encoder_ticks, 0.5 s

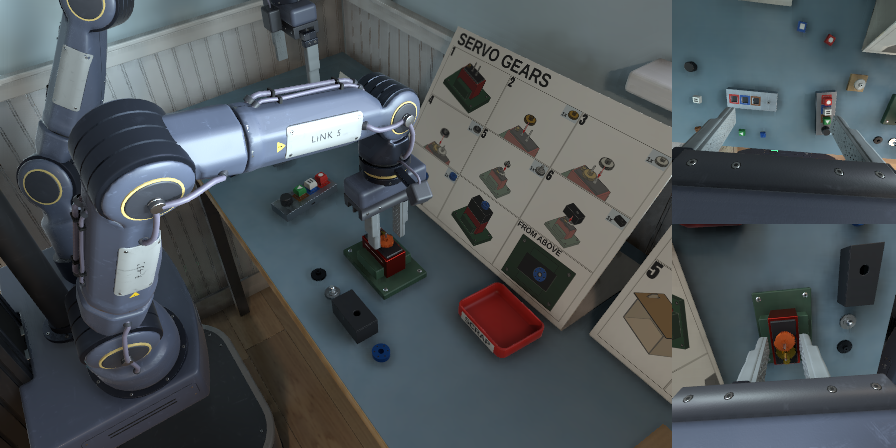R joints 6 17 6 87 -23 77 -84, 462 -296 81, 0 0 -100, -100 1 0, 35. L joints -32 39 -2 48 -16 103 27, 512 47 208, 0 0 -100, 0 -100 0, 110. Torso joints 285. Base. Camera 129 -775 662, 33 64 -69, 85 -53 -8
2117,2240,2119,3042,1790,2922,1093,35,1687,2488,2020,2593,1863,3221,2359,110,285,0,0,2048

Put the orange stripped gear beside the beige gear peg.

2119,2242,2118,3049,1789,2913,1094,31,1687,2489,2020,2593,1863,3221,2359,110,285,0,0,2048
